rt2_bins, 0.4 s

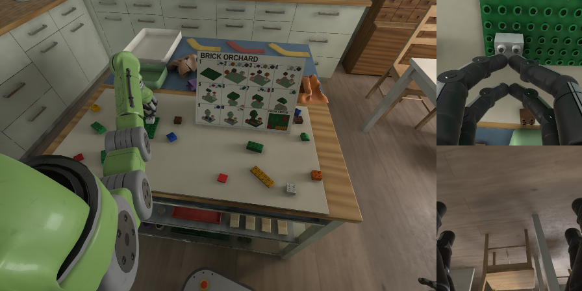R 306 -527 824, 3 -21 -98, 99 12 0, 126, tips 18 -74 147, 18 74 147, -18 74 147, -18 -74 147. L 600 569 923, 19 7 -98, -35 94 0, 0, tips 18 6 147, 18 -10 147, -18 -7 147, -18 7 147. Base. Head 23 51. Camera 103 30 1516, 58 24 -78, 38 -92 0

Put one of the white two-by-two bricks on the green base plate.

0 128 128 128 128 128 128 0 128 128 128 128 128 128 128 128 128 128 128 128 129 127 122 128 128 128 254 128 121 125 128 138 123 128 138 123 128 118 123 128 128 128 128 128
